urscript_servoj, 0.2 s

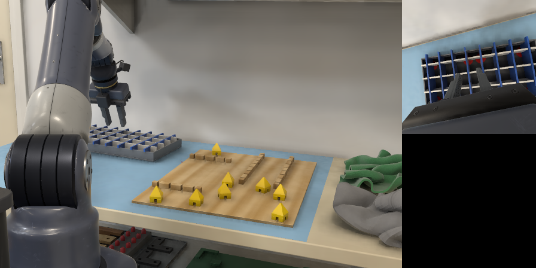R joints -23 49 57 -11 51 25, 679 230 875, 42 2 -91, 5 -100 0, 36. Torso joints 382. Base. Camera -534 -448 1171, 92 31 -23, 33 -94 2
servoj([-0.4034, 0.8551, 0.9896, -0.1863, 0.8928, 0.4359])
rq_move(171)
set_torso([0.382])
set_base([0.000, 0.000, 0.0000])

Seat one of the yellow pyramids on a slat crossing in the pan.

servoj([-0.3318, 0.8173, 1.0576, -0.1362, 0.8479, 0.3103])
set_base([0.000, 0.000, -0.0002])
